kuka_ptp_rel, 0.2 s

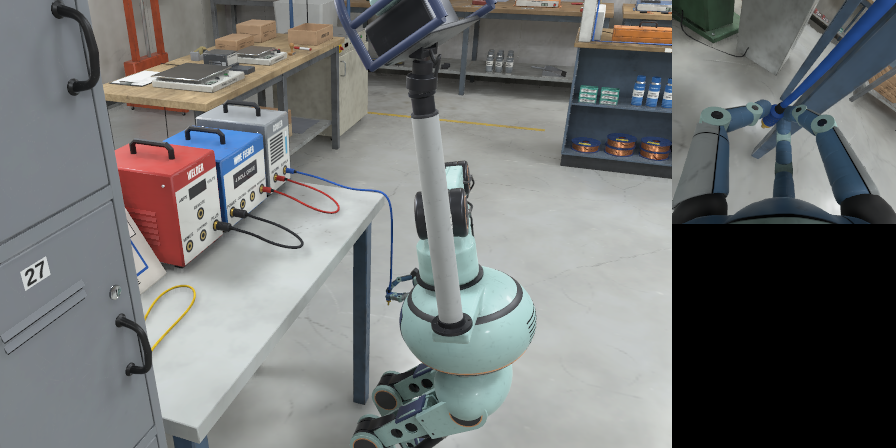R joints 81 92 91 91 80 -92, 185 -355 557, 93 14 -34, 13 -99 -4, 7, tips 0 -25 145, 5 2 147, -5 2 147. Torso joints 200. Base. Camera -302 1352 1696, 33 -83 -45, -93 -36 -1

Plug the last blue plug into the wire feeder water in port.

GRIP(38.9)
